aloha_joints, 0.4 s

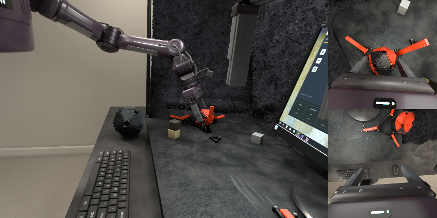R joints 130 50 -132 89 -82 24 121, 515 -357 263, 0 0 -100, 0 -100 0, 110. L joints 59 35 -63 63 -56 -17 68, 669 202 44, 39 -24 -89, -53 -85 0, 86. Torso joints 731. Camera 398 -507 286, 15 95 -29, 99 -15 4
[1.025, 0.615, -1.103, 1.095, -0.982, -0.304, 1.182, 0.78, 2.269, 0.879, -2.295, 1.551, -1.427, 0.423, 2.117, 1.00, 0.731]

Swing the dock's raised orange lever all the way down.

[1.032, 0.625, -1.095, 1.113, -1.001, -0.309, 1.195, 0.85, 2.269, 0.879, -2.295, 1.551, -1.427, 0.423, 2.117, 1.00, 0.731]
